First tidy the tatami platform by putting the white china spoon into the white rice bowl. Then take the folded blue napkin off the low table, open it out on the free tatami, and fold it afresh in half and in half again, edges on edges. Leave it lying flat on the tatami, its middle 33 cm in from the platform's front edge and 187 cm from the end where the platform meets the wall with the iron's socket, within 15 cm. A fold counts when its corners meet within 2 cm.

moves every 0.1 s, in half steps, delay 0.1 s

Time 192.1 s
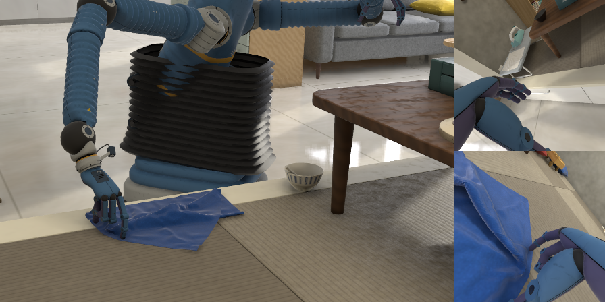C519 R429683639500600500569500427071t515482641i515601642m507535581r491531571e405561755 L636580862500600500406500533116t515527639i523389642m506389642r490388637e649585973

R493500496500514500500t500496499i499504500
R490500493500526500500t500499500i500503500
R488500490500532500500t500501501
R486498490500534500500t501502501
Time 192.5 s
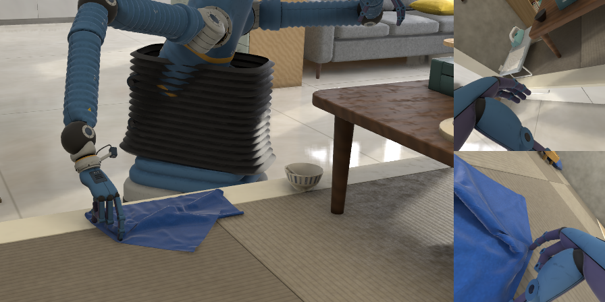C519 R428683638501600500561499421077t515478640i515606642m507535581r491531571e406559755 L636580862500600500406500533116t515527639i523389642m506389642r490388637e649585973

R488500490499528502500t501503501i500500501
R492500493499520502500
R497500497500512500500
Ri500498500
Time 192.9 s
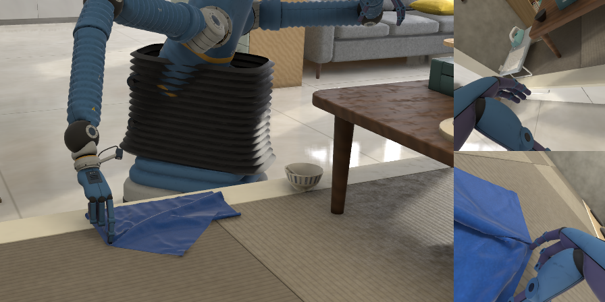C519 R426683636500600500544500410076t515480641i515606643m507535581r491531571e410555753 L636580862500600500406500533116t515527639i523389642m506389642r490388637e649585973

Rt500504501m500500499
R501500502t500508502i500493501m500500496r500501497
Rt500509502i500492501r500500496
Rt500506502i500495501m500500496r500500496
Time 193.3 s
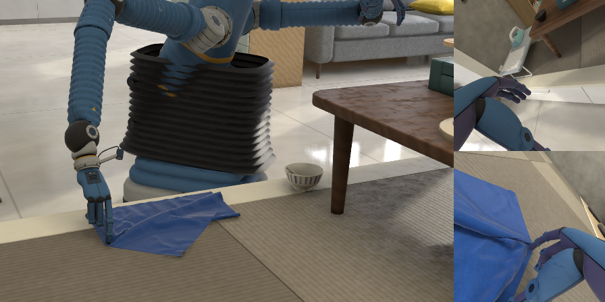C519 R425683636500600500542500409074t515481641i515605642m507535579r491531570e411555753 L636580862500600500406500533116t515527639i523389642m506389642r490388637e649585973

Rt500502500i500498500m500500496r500501496
Rm500500496
Ri500501500m500500498
Rm500500501r500500501
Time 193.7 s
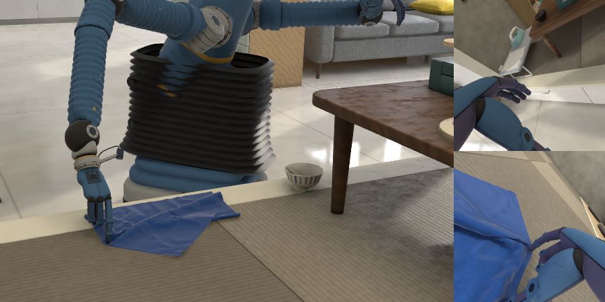C519 R425683636500600500542500409069t515484642i515601643m507535573r491533564e411555753 L636580862500600500406500533116t515527639i523389642m506389642r490388637e649585973

Rt500501500m500500502r500500502
R501498502m500500503
R501494502r500499502
R502484501m500500502r500499502
R502470501m500500502
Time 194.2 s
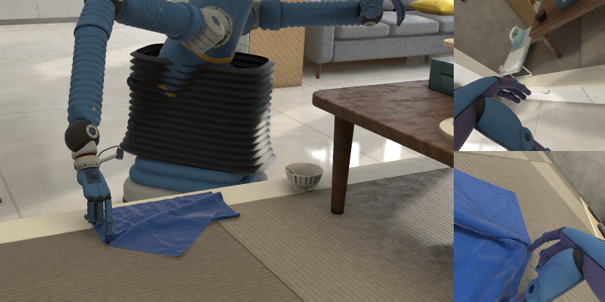C519 R425683636500600500542500409068t515485642i515602643m507535576r491532566e411554753 L636580862500600500406500533116t515527639i523389642m506389642r490388637e649585973

R499466502t500495499i500501499m500500504r500500504
R497472503i500502499r500500503
R499482502t500496500
hold
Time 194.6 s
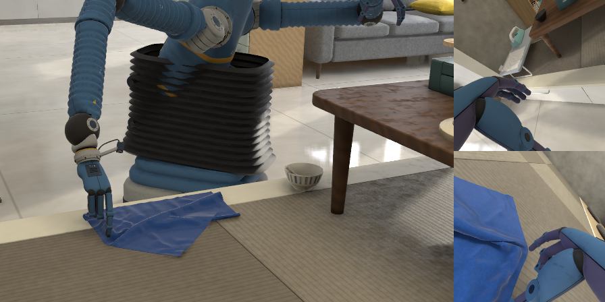C519 R426678636500600500542500409072t515481641i515603642m507535580r491532570e411551754 L636580862500600500406500533116t515527639i523389642m506389642r490388637e649585973

Rt500499500
hold
hold
R505494497500504500500t500503500i500496500
R512492493499508502500t500506500i500492500
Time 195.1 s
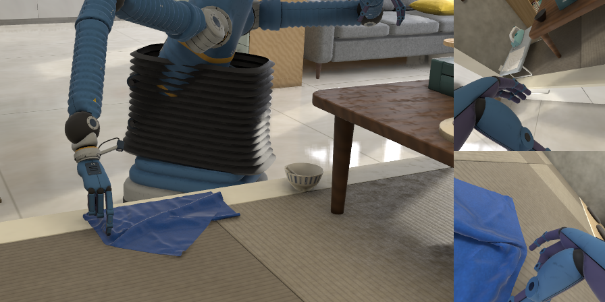C519 R426677636500600500542500409075t515479641i515604642m507535580r491532570e411550754 L636580862500600500406500533116t515527639i523389642m506389642r490388637e649585973

R527488487501512504500t500508501i500490500e542494477
R537484482501516504500t500507502i500490500e559488472
R542484479501518504500t500510500i500490500e571486467
R539486481501518504500i500489500
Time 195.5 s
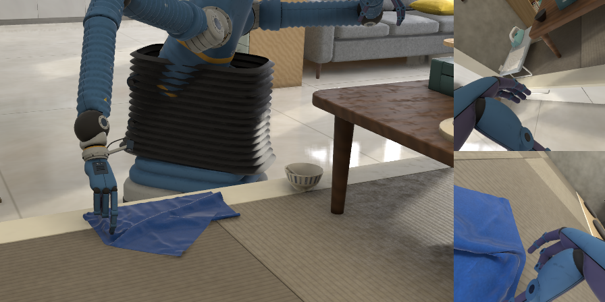C519 R431676633498600501534501406061t515487642i515593642m507535580r491532570e419547751 L636580862500600500406500533116t515527639i523389642m506389642r490388637e649585973

R537486482501518504500t500505499i500489500
R534488483499518504500t500505500i500489500
R535488481499516504500t500507498i500490500
R536490484501516502500t500508499i500490500
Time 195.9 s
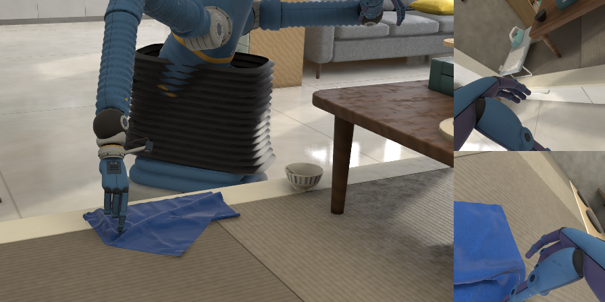C519 R438674629495600502521503402048t515493643i515578642m507535580r491532570e434542746 L636580862500600500406500533116t515527639i523389642m506389642r490388637e649585973

R536490484501516502500t500507501i500490500
R536492484501516504500t500507501i500489500m500499500
R537492482499516504500t500509501i500490500
R539494482499516504500t499511501i500495500
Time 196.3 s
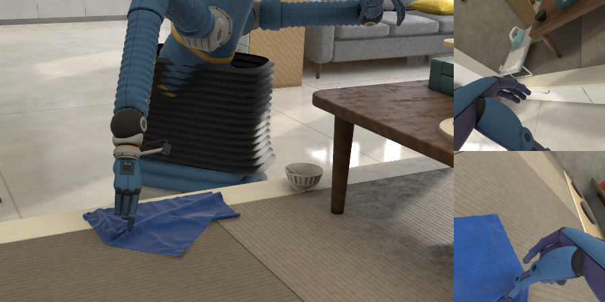C519 R446673625493600503510504401031t515504643i515565642m507535580r491532570e452540741 L636580862500600500406500533116t515527639i523389642m506389642r490388637e649585973

R539494482501516504500t499512501i500497500
R538496484501516504500t499512500
R536498484501516504500t499512500
R536498486501514504500t499501500i500497499e599538484
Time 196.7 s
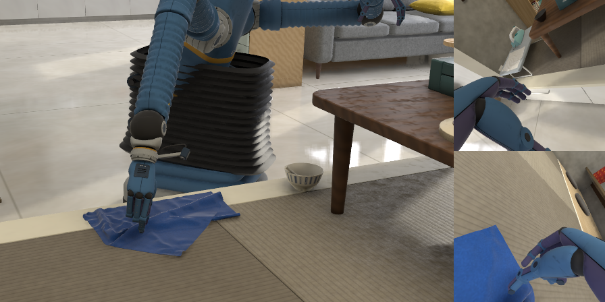C519 R454673621490599505498505400018t516515644i515559642m507536580r491532570e471542738 L636580862500600500406500533116t515527639i523389642m506389642r490388637e649585973

R536500486501514502500t498502501i500495499m500498498r500500498e600544486
R536498486499514502500t498503500i500500501m500498501r500499500e600550488
R535500488499514504500t499504500i500502501m500499501r500500501e599556490
R535500488501514504500e602566493
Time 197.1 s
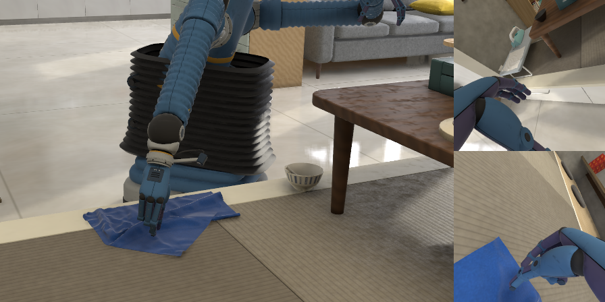C519 R462673618489599507487505401012t516519645i515556642m506535579r491531569e490548736 L636580862500600500406500533116t515527639i523389642m506389642r490388637e649585973

R536498486501514504500t499504500e607578497
R531500486499514504500e604588500
R531502488499514504500e601600503
R529498488499512502500t498504500e588606506 Le500504494
